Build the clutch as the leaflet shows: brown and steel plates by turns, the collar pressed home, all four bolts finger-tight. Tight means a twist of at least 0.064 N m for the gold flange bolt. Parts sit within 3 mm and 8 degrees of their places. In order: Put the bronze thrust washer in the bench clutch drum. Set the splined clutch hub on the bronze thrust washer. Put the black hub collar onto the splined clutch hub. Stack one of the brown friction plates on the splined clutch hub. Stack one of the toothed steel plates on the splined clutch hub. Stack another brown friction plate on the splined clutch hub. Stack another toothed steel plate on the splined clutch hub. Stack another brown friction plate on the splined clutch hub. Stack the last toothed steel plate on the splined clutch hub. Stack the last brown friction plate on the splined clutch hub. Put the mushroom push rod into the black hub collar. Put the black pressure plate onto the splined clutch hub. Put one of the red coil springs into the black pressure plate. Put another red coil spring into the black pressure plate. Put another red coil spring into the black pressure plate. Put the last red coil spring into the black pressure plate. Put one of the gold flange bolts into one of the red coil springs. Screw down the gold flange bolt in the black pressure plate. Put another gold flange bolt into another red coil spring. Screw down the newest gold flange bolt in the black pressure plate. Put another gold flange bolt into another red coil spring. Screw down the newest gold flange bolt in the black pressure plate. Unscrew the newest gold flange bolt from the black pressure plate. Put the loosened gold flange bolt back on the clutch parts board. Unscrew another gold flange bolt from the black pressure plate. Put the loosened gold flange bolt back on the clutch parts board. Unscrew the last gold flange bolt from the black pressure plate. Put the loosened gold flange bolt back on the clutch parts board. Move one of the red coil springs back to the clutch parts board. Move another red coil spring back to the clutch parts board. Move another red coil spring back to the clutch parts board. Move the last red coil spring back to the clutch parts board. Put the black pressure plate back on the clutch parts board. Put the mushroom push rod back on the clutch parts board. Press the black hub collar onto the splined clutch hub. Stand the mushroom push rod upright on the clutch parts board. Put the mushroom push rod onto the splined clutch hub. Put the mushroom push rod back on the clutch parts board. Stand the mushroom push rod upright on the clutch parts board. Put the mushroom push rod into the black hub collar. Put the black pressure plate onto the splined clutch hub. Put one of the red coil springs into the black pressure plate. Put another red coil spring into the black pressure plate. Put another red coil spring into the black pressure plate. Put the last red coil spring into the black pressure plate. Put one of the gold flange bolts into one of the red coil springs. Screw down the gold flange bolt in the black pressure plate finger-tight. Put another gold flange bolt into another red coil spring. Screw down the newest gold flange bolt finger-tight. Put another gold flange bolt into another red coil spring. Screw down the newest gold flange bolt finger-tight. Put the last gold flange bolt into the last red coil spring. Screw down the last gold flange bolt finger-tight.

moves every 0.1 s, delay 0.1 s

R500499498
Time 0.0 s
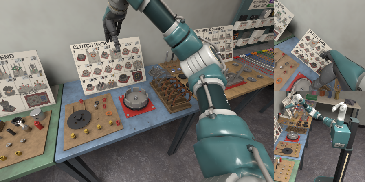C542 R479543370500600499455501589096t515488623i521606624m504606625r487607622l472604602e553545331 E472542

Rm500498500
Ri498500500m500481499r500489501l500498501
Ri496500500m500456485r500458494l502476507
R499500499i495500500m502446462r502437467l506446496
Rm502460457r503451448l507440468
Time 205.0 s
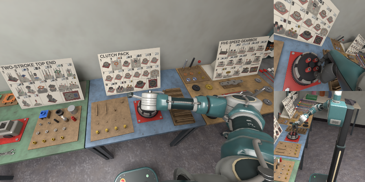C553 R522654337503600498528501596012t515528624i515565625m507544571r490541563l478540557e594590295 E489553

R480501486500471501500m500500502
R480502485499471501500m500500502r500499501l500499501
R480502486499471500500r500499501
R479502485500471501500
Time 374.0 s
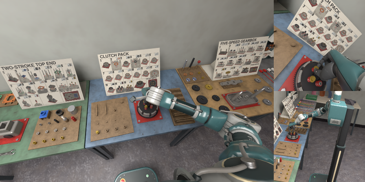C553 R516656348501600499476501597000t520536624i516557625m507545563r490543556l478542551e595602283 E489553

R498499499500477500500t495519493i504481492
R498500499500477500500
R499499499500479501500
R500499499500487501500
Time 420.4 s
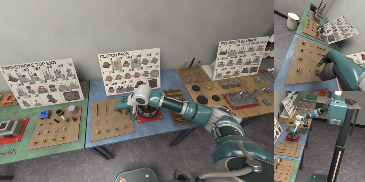C553 R482654324500600499405500530002t515535624i516557625m507545563r489543556l478542551e583606291 E489553

R459509471501526500500
R461512472501525500500
R465516475501523500500
R473520481501518500500
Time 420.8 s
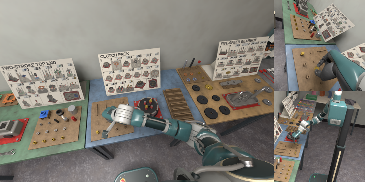C553 R465659312499600499422500563002t515535624i516557625m507545563r489543556l478542551e567622282 E489553

R481520486500512500500
R491513492500506499500
R497505497
R499501499501500500500
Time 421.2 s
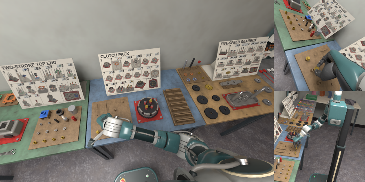C553 R458665308500600499433500574002t515535624i516557625m507545563r489543556l478542551e556629274 E489553

R499500499
hold
R499502499
R499504499
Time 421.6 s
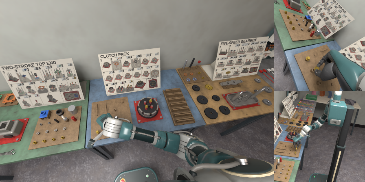C553 R458666308499600500433500574002t515535624i516557625m507545563r489543556l478542551e556630274 E489553

R499505499
R499505499
R499506498
R499505498
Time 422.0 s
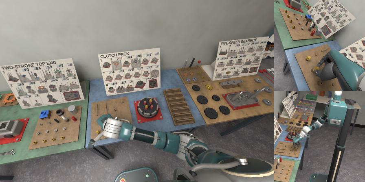C553 R458668308499600500433500574002t515535624i516557625m507545563r489543556l478542551e556630273 E489553

R499505499
R499505499
R500505499
R500505499
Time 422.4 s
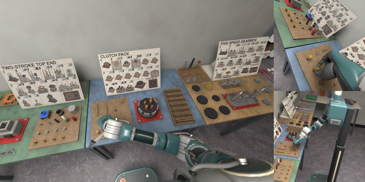C553 R458670308499600500433500574002t515535624i516557625m507545563r489543556l478542551e556630272 E489553

R499505499
R499504499
R499503499
R500500499
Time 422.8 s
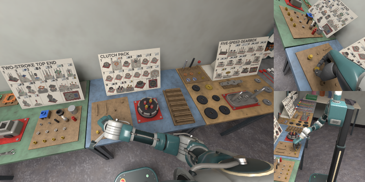C553 R458672308499600500433499574001t515535624i516557625m507545563r489543556l478542551e556630272 E489553

hold
hold
R499500499
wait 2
Rt501505499i501496499
R499499499t500501500i500499500
Rt500499500i500501500
Rt500498500i500501500
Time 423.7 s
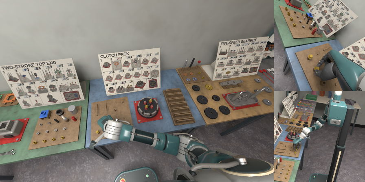C553 R458671308499600500433500574005t515532624i516559625m507545563r489543556l478542551e556630272 E489553

Rt500498500i500502500
Rt500498500i499503500
Rt500496500i499505500m500500502r500499502l500499501
Rt500497500m500498506r500498506l501498505
Ri500503500m500499504r500499505l500499503
Rm500499507r500499503l501499505
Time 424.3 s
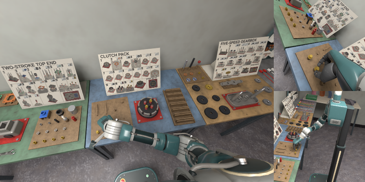C553 R458671308499600500433500574010t515529624i515564625m507544567r490541560l478540554e556630272 E489553

Ri500501500r500500502l501499504
R500499499m499500505
R500496499r500500502l500499502
R499491499m500500502r500500502
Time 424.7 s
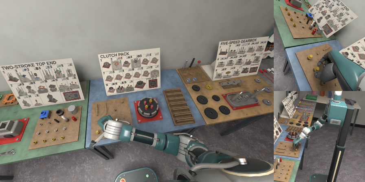C553 R458671308499600500433500574011t515529624i515565626m506543573r490541563l479539558e556630272 E489553

R499484499r500500502l500500501
R499475499r500500502
R505470503500504499500
R517471510500511499500
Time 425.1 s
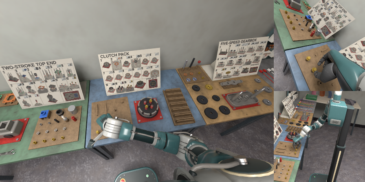C553 R458664308499600500433499574011t515529624i515565626m507543574r490541565l478539559e555630273 E489553

R529477517500515500500
R537486522500516500500
R541493525500516499500e524494500
R542495526500516499500e524493500
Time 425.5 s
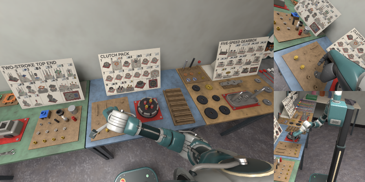C553 R469655315499600500448500585011t515529624i515565626m507543574r490541565l478539559e560629273 E489553

R541494526501516500500e523493499
R541495525501516500500
R541495525500516499500
R541494526500516499500
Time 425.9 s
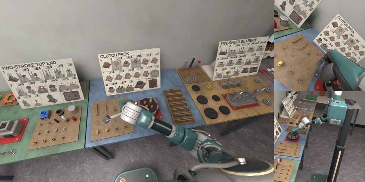C553 R488652326499600500470499595011t515529624i515565626m507543574r490541565l478539559e570626272 E489553

R541494526500516500500
R541495525500516500500
R541495525500516499500e516491502
R541495525500516499500e515490503
